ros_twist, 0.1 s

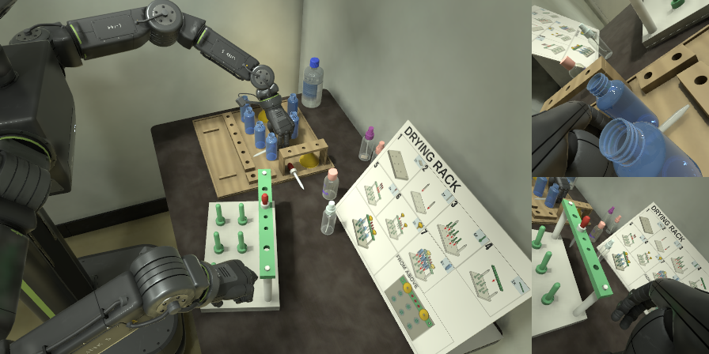R 397 -431 210, 0 0 -100, 93 37 0, 33, tips 13 17 105, 20 62 105, 5 62 105, -9 34 55, -18 33 50. L 625 93 21, 0 0 -100, -35 94 0, 9, tips 13 -28 105, 20 -49 105, 6 -50 106, -8 -34 53, -18 -33 47. Base. Camera 383 -762 875, 15 65 -75, 97 -24 -1

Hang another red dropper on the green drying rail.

right_twist: {linear: {x: 0.000, y: 0.000, z: 0.000}, angular: {x: 0.00, y: 0.00, z: 0.00}}
right_gripper: {position: 0.032}
right_thumb: {thumb_x: 0.000, thumb_y: 0.000, thumb_z: 0.000}
right_index: {index_x: 0.000, index_y: 0.000, index_z: 0.000}
right_middle: {middle_x: 0.000, middle_y: 0.000, middle_z: 0.000}
right_ring: {ring_x: 0.000, ring_y: 0.000, ring_z: 0.000}
right_little: {little_x: 0.000, little_y: 0.000, little_z: 0.000}
left_twist: {linear: {x: 0.001, y: -0.004, z: 0.051}, angular: {x: 0.00, y: 0.00, z: 0.00}}
left_gripper: {position: 0.000}
left_thumb: {thumb_x: 0.000, thumb_y: 0.000, thumb_z: 0.000}
left_index: {index_x: 0.000, index_y: 0.000, index_z: 0.000}
left_middle: {middle_x: 0.000, middle_y: 0.000, middle_z: 0.000}
left_ring: {ring_x: 0.000, ring_y: 0.000, ring_z: 0.000}
left_little: {little_x: 0.000, little_y: 0.000, little_z: 0.000}
cmd_vel: {linear: {x: 0.000, y: 0.000}, angular: {z: 0.00}}
